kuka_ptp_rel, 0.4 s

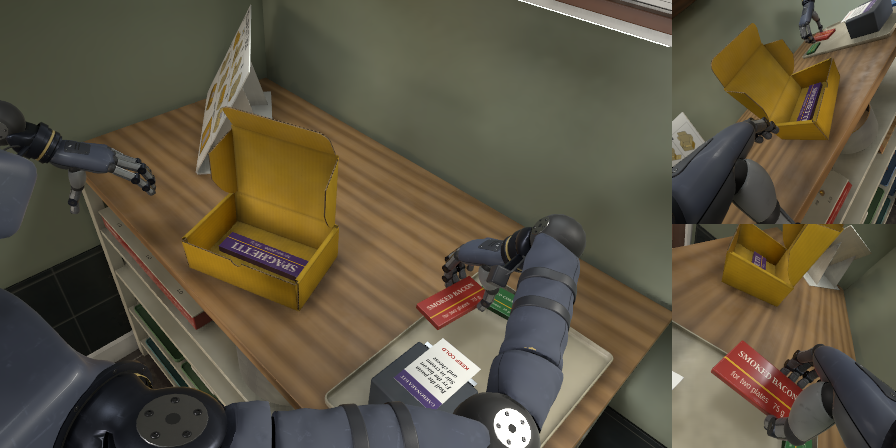R joints 73 58 -61 63 108 -82 -63, 594 -404 959, 0 0 -100, 42 91 0, 53, tips 16 15 124, 21 83 125, 4 82 125, -13 81 122, -27 79 109. L joints 100 83 -93 125 103 -49 -12, 450 247 1024, 12 -13 -98, -63 76 -17, 96, tips 15 24 116, 22 -118 116, 4 -119 118, -12 -119 114, -28 -114 95. Torso joints 658. Base. Camera -72 -450 1653, 69 31 -66, 44 -90 3

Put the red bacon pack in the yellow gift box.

R: PTP_REL {A1 5.12, A2 2.66, A3 -2.88, A4 9.59, A5 -1.14, A6 3.25, A7 15.12}
R: GRIP(38.3)
L: PTP_REL {A1 0.34, A2 -0.14, A3 0.27, A4 -0.12, A5 0.27, A6 -0.48, A7 0.18}
SET_torso({t1 -3.3})
